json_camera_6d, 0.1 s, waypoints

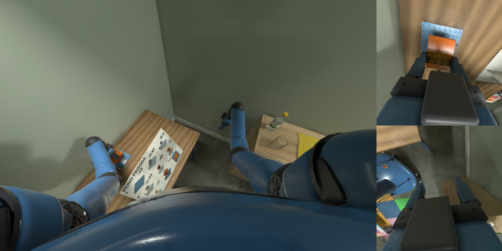R 260 -9 965, -18 43 88, 47 -75 46, 78. L -537 216 911, 0 53 85, 92 33 -20, 63. Base. Camera 1751, 0 -53 -85
{"right": {"position": [0.260, -0.009, 0.965], "rotation": [-0.863, -0.501, 0.070, 0.473, -0.750, 0.462], "gripper": 0.078}, "left": {"position": [-0.537, 0.216, 0.911], "rotation": [0.384, -0.785, 0.485, 0.923, 0.326, -0.204], "gripper": 0.063}, "base": [0.000, 0.000, 0.000]}

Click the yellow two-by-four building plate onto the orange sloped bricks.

{"right": {"position": [0.260, -0.009, 0.965], "rotation": [-0.862, -0.502, 0.073, 0.475, -0.750, 0.460], "gripper": 0.078}, "left": {"position": [-0.537, 0.216, 0.911], "rotation": [0.374, -0.789, 0.488, 0.928, 0.315, -0.201], "gripper": 0.080}, "base": [0.000, 0.000, -0.001]}
